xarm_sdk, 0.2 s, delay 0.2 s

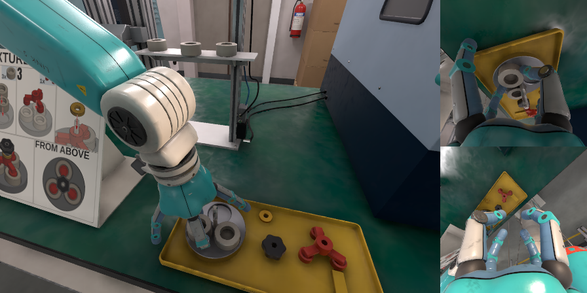R 325 -154 281, -1 1 -100, -100 8 1, 38, tips 0 -26 123, 26 0 123, 0 26 123, -26 0 123. L 336 86 36, 5 -16 -98, 90 45 -3, 36, tips 0 23 123, 76 0 121, 0 -26 123, -81 0 120. Base. Head 12 36. Camera 162 18 331, 79 16 -59, 20 -98 0
right.set_servo_cartesian([325.4, -154.2, 281.4, 179.6, 0.3, -94.6])
right.set_gripper_position(256)
right.move_thumb(0.0, -25.8, 123.3)
right.move_index(25.6, 0.0, 123.3)
right.move_middle(0.0, 25.6, 123.3)
right.move_ring(-25.6, 0.0, 123.3)
left.set_servo_cartesian([336.0, 86.2, 35.8, -178.5, 9.9, 116.7])
left.set_gripper_position(240)
left.move_thumb(0.0, 22.6, 122.7)
left.move_index(75.9, 0.0, 121.5)
left.move_middle(0.0, -26.5, 122.8)
left.move_ring(-81.1, 0.0, 119.9)
base.move(0.0, 0.0, 0.0)
head.move(11.6, 36.1)

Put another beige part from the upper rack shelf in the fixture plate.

right.set_servo_cartesian([344.0, -122.0, 198.0, 179.7, 0.3, -101.8])
right.set_gripper_position(257)
right.move_index(25.9, 0.0, 123.4)
right.move_middle(0.0, 25.9, 123.4)
right.move_ring(-25.9, 0.0, 123.4)
left.set_servo_cartesian([344.7, 95.0, 99.2, -178.7, 9.3, 118.6])
left.set_gripper_position(314)
left.move_thumb(0.0, 29.8, 122.9)
left.move_index(80.9, 0.0, 119.0)
left.move_middle(0.0, -33.2, 123.1)
left.move_ring(-84.5, 0.0, 117.6)
